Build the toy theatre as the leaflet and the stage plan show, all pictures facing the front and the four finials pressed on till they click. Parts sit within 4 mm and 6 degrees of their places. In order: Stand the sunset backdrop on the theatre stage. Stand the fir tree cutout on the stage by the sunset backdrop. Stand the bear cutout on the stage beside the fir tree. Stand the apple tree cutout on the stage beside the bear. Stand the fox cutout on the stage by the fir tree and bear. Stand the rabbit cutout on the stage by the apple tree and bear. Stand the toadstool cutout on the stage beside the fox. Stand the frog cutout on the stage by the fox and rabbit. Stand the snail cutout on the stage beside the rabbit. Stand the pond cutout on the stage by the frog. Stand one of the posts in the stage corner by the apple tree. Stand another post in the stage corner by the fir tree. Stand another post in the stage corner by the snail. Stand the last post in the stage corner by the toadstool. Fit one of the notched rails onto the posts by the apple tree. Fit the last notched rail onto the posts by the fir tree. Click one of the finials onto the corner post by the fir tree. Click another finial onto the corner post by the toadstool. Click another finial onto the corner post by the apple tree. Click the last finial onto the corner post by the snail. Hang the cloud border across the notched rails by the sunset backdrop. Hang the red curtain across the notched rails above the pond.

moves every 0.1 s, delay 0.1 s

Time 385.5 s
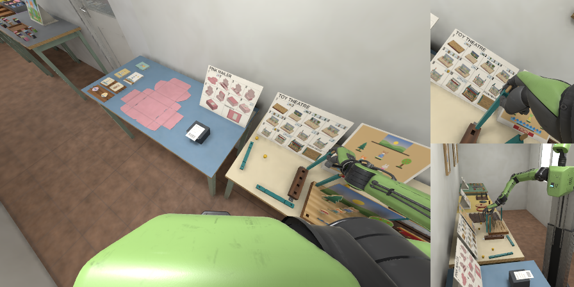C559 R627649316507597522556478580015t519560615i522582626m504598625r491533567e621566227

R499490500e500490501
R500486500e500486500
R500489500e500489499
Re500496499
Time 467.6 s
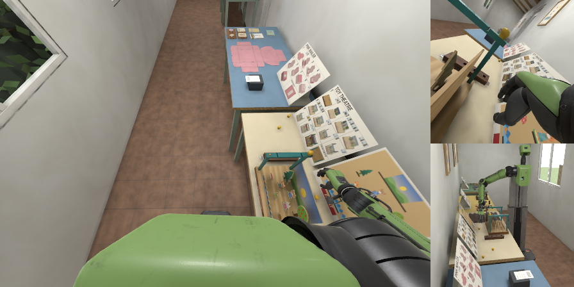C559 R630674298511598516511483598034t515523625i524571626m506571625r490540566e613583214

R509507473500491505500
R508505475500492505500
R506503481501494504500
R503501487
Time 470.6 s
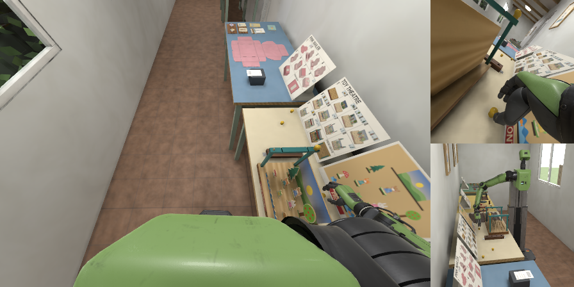C559 R634678284500599517497483598034t515523625i524571626m506571625r490540566e614579211

R500521501e501521501
R500515501e501515501
hold
hold
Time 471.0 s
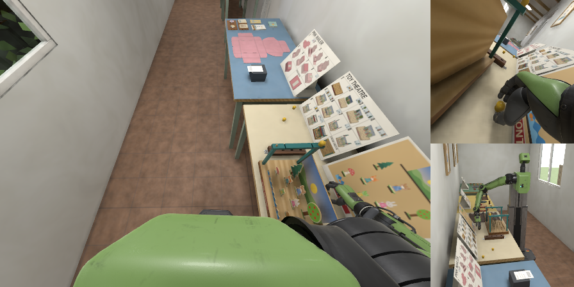C559 R634677284500599517497483598034t515523625i524571626m506571625r490540566e613579212

hold
hold
hold
Rt500506500i499493500m500495500
hold
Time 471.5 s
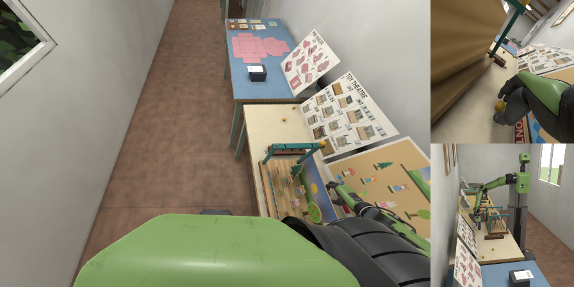C559 R634677284500599517497483598034t515523625i524571626m506571625r490540566e613580212

Rt500506499i500493499m500495500
Rt500505499i500493499m500495500
Rt500504500i500494500m500495500
Rm500495500
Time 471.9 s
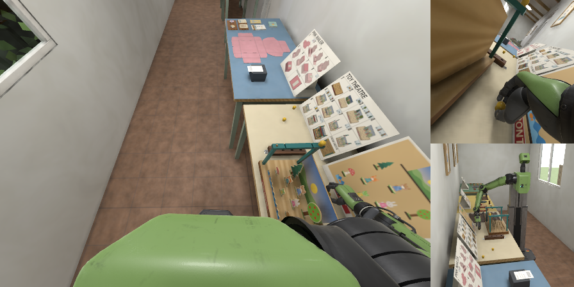C559 R634677284500599517497483598019t515529624i524562625m506564625r490540566e614580212

Rt500501500i500499500m500499500
Rt501512496i499495498m500495498r500500498
Rt502523491i498491495m500491495r500500497
Rt503527489i498488495m499488494
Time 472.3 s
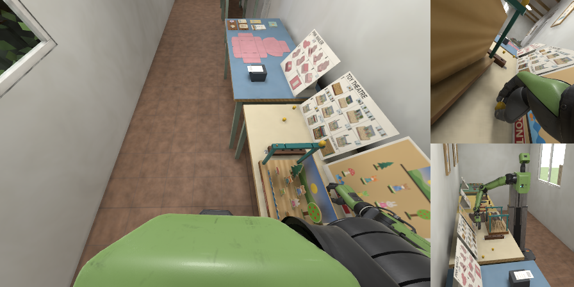C559 R634677284500599517497483598016t515531624i524560625m506563625r490540565e614580212

Rr500500497
R500499500t502525490i498487495m499486494r500500497
R500495500m500485494e500495500
R500489500i497488496r500501497e500489500
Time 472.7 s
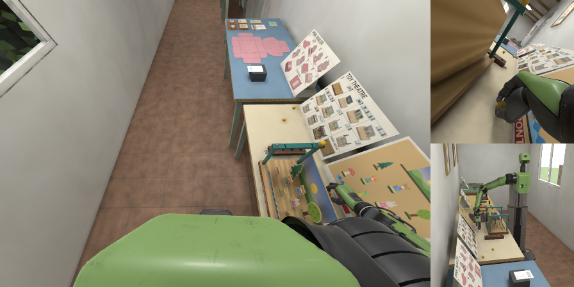C559 R634677284500599517497483598013t516533623i524559624m505563625r490540561e614580212

R499481500e500482500
R499476499e501476501
R499470499r500501497e503471503
R499471499e503472502
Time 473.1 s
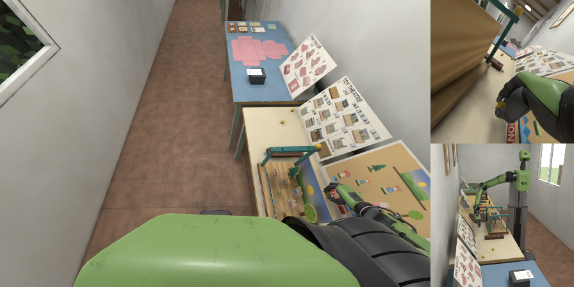C559 R634677284499599517496483598013t516533624i523559625m505563625r490541559e614581212

R499473500e502474502
R499474499e501476501
R499474499e501475501
R499474498e501476501
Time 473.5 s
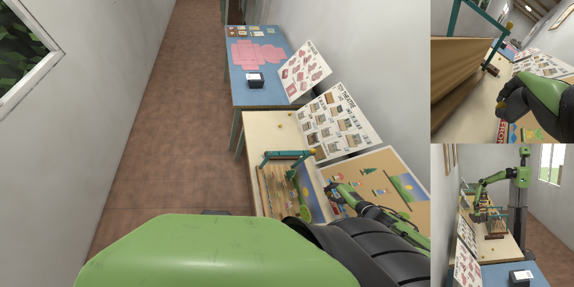C559 R634676284499599516496484599013t516533624i523559625m505563625r490542556e614579212

R499475499e500477500
R499475499e500477500
R499476499e500478500
R499477499e499479499
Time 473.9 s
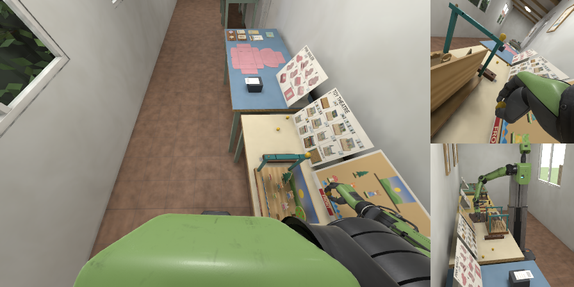C559 R634676284499599516496484599013t516533624i523559625m505563625r490542556e614580212

R499482499e497483497
R500488499t501524490r500501500e497490498
hold
hold
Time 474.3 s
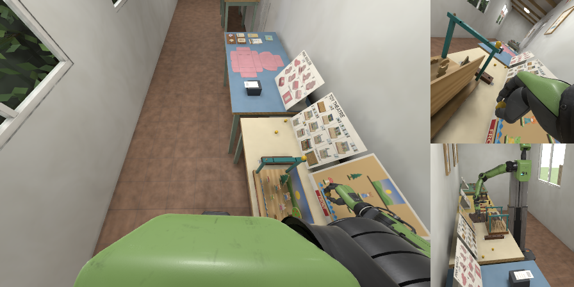C559 R634678284500599517497483598013t515533623i523559625m505563625r490543556e614580212

hold
hold
hold
R489498509500498497500
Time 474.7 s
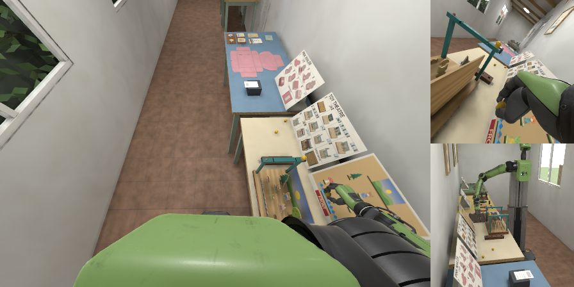C559 R634678284500598517497483598013t515533623i523559625m505563625r490543556e613580211

R478496519500496494500
R468493528500495491500
R462489531500495489500
R458483531500494489500
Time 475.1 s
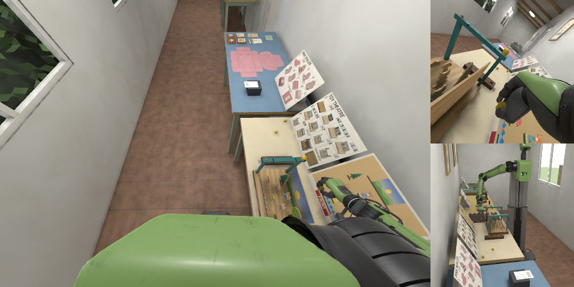C559 R625676292508598517490483598013t515533623i523559625m505563625r490543556e613580212

R457479528500495489500
R456477524501496490500
R454477521502499493500
R451478518504504497500
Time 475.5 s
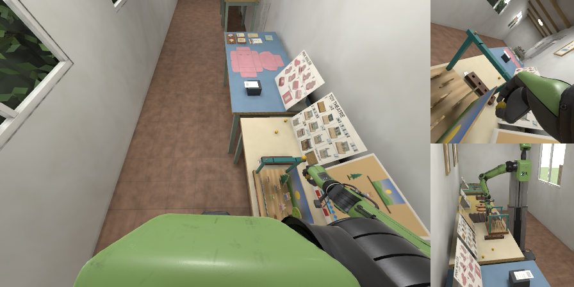C559 R607667303522596519481485597013t515533623i523559625m505563625r490543556e613582213

R450480517505509501500
R450481517505512505500
R451481519504514508500
R453483521503515509500
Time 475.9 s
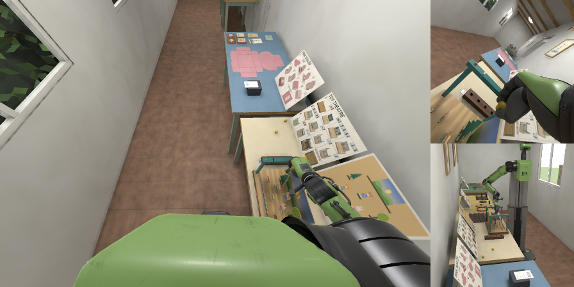C559 R587659311522595522495479598013t515533623i523559625m505563625r490543556e602597209

R455485522500515511500t501524491m501485493
R458487520498512511500
R462489516497509511500
R471492511498505508500
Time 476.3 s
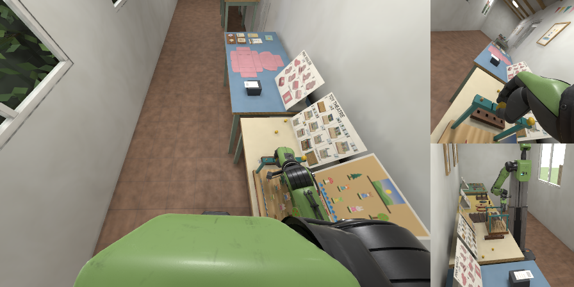C559 R569653319512598518517480596013t514532624i523557624m507564626r490543556e578620214

R480495507498503506500t502522491i499493497m498485493
R488497504t501517494i499496498m499488494
R493498502499501502500t502517494
R496500501
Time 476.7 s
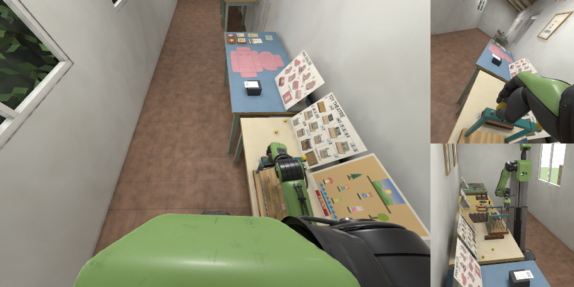C559 R561651322505599516522484596013t513532624i523557624m506564625r490543556e565626221

R497500501500500501500m499487495
hold
hold
hold
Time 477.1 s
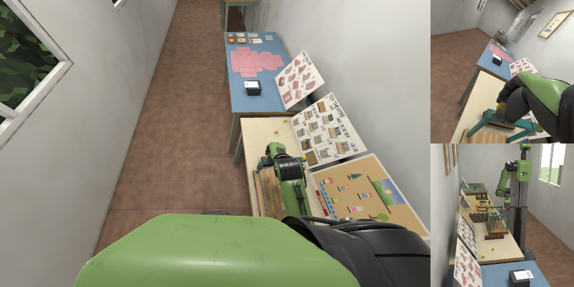C559 R560651322504599515523484596013t513532623i523557624m506564625r490543556e564627222

R500502500
R500506500e500507501
R500511500e500512501
R500509500t503517495e500512501
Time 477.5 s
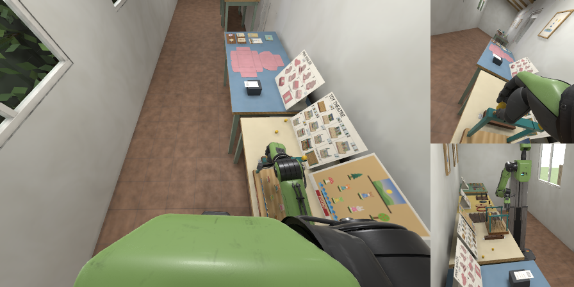C559 R560651322504599515523484596013t513532623i523557624m506564625r490543556e564626221

hold
R500500500
hold
hold
hold
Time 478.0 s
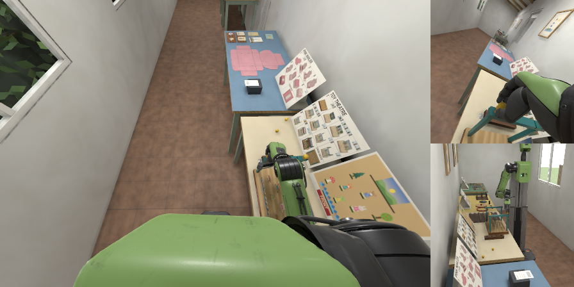C559 R560650322504599515523484596014t514532624i523557624m506564625r490543556e564627222

R499501499
hold
R499500499
hold
hold
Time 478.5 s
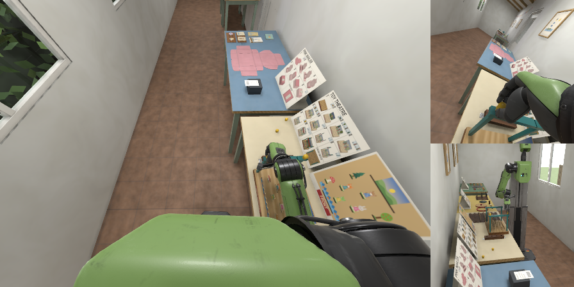C559 R560651322504599515523484596014t514532624i523557624m506564625r490543556e564627221

hold
Rt503518494i500496499m499487494
R499501500
R499502500
R500503500e500504501
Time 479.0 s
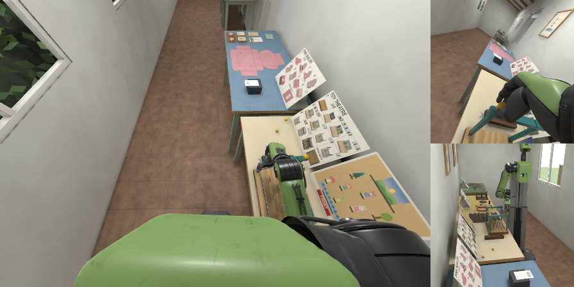C559 R559651322504599515523484596013t515532624i524558625m505563625r490543556e564627221

R500503500e501505501
R500504500t501519493i498494498m500486494e500506501
R500504500e500504500
R500504500e500504500
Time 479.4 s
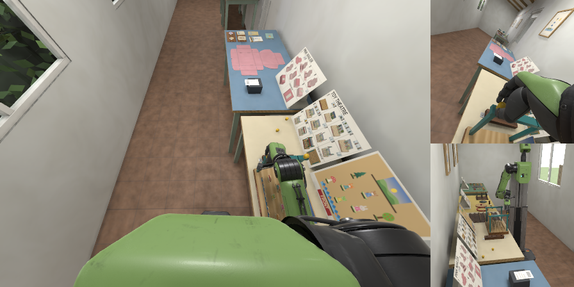C559 R559650322504599515523484596013t516532624i524558625m505563625r490543556e564627221

R500504500e500504500
R500504500t501520493i499493498e500504501
R500503500
R500503500t501523491i499492497m500484493
